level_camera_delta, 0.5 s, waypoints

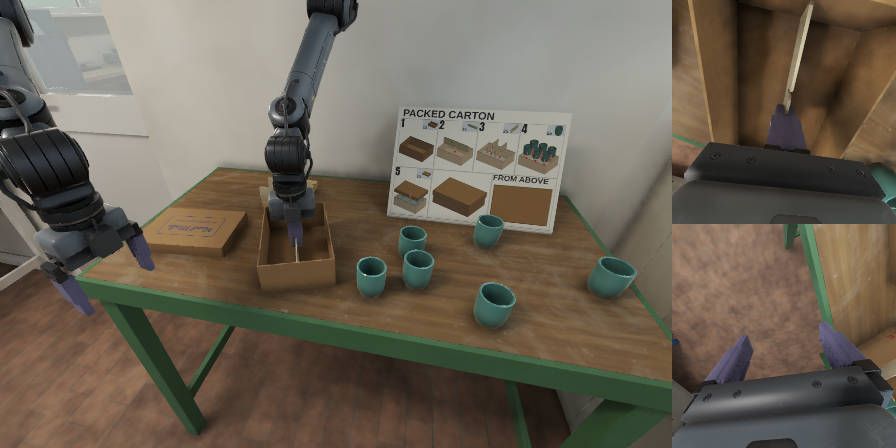R -361 352 355, 0 100 0, 42 0 91, 94. L -102 435 570, 0 100 0, 99 0 12, 2. Base. Camera 484, -1 57 82, 100 2 0

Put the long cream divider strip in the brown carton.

R500500500 L500503500500500500506 B500500500
